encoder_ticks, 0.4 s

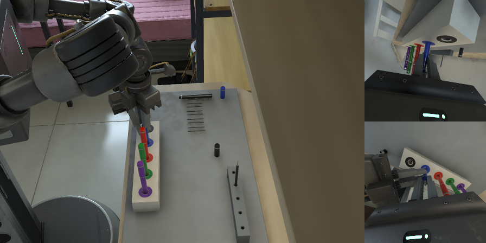R joints 126 28 -116 126 -65 20 -23, 429 -196 1035, 0 0 -100, 47 -88 0, 11. L joints 70 9 -80 114 -39 -32 89, 426 -186 994, 20 -85 -48, 97 23 0, 11. Torso joints 721. Base. Camera 382 -942 1742, 14 70 -70, 97 -24 -4
3477,2368,727,3487,1305,2279,1789,11,2843,2146,1133,3341,1608,1681,3060,11,721,0,0,2048

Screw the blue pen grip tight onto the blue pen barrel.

3469,2377,742,3488,1295,2277,2445,0,2844,2145,1134,3341,1607,1681,3063,0,720,0,0,2048
